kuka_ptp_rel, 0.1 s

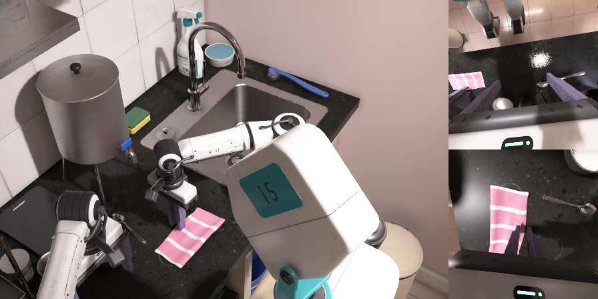R joints 99 35 -98 84 -82 88 -38, 521 -189 841, -2 0 -100, 100 -5 -2, 18. L joints 123 31 -96 91 -62 101 -119, 440 139 1027, 0 0 -100, 0 100 0, 128. Torso joints 246. Camera -92 471 1971, 41 -60 -69, -83 -55 -1

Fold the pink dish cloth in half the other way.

R: PTP_REL {A1 1.62, A2 2.15, A3 0.48, A4 3.44, A5 0.86, A6 1.20, A7 6.14}
R: GRIP(27.1)
L: PTP_REL {A1 -0.03, A2 -0.02, A3 -0.01, A4 -0.06, A5 -0.01, A6 0.01, A7 -0.05}
